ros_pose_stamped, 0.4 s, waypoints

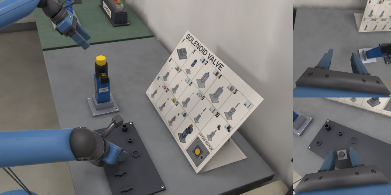R 484 -156 35, 52 35 -78, 56 -83 -1, 44. L 536 300 176, 61 -21 -76, -33 -95 0, 58. Base. Camera 284 -674 709, 38 68 -63, 90 -44 7
right_pose: {position: {x: 0.4843, y: -0.1560, z: 0.0348}, orientation: {x: -0.902, y: -0.273, z: -0.319, w: 0.100}}
right_gripper: {position: 0.0437}
left_pose: {position: {x: 0.5356, y: 0.3004, z: 0.1762}, orientation: {x: 0.926, y: -0.155, z: 0.339, w: 0.059}}
left_gripper: {position: 0.0580}
base: {forward: 0.0000, left: 0.0000, turn_left: 0.000}

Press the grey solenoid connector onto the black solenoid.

right_pose: {position: {x: 0.4839, y: -0.1562, z: 0.0348}, orientation: {x: -0.901, y: -0.277, z: -0.318, w: 0.101}}
right_gripper: {position: 0.0037}
left_pose: {position: {x: 0.5350, y: 0.3006, z: 0.1766}, orientation: {x: 0.926, y: -0.159, z: 0.338, w: 0.061}}
base: {forward: -0.0001, left: 0.0000, turn_left: 0.000}
